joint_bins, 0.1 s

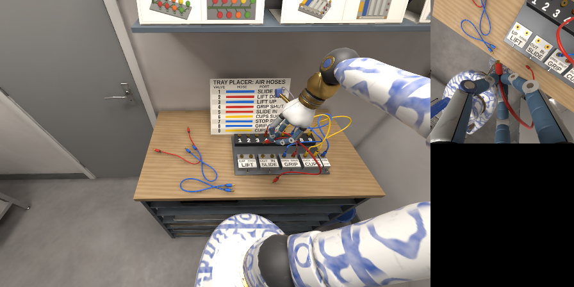R joints 96 32 101 107 -15 79 98, 398 -53 308, -1 29 -96, 3 -96 -29, 6, tips 0 -15 149, 9 1 147, -6 6 147. Torso joints 595. Base. Head 0 50. Camera 17 151 735, 64 0 -77, 0 -100 0

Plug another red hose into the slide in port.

120 124 122 133 122 121 127 0 128 128 128 128 128 128 128 128 128 128 128 128 128 128 128
